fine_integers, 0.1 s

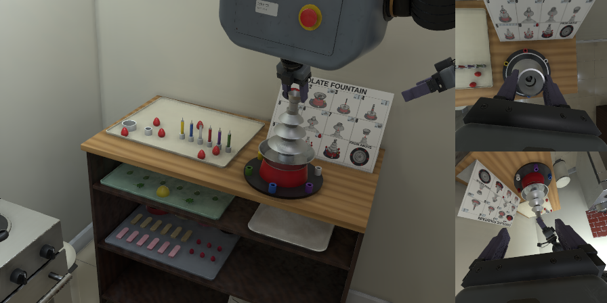R 377 -182 429, 7 76 -64, -100 9 0, 94. L 379 168 312, 41 -1 -91, -3 -100 0, 51. Base. Camera -896 -429 861, 73 48 -49, 58 -81 7
37664,-18200,42922,-16162,17607,7487,9400,37912,16826,31232,30675,-485,6611,5050,0,0,0

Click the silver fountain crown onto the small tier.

37661,-18193,42923,-16161,17606,7489,9400,37862,16989,31143,30675,-486,6613,4066,8,2,-1
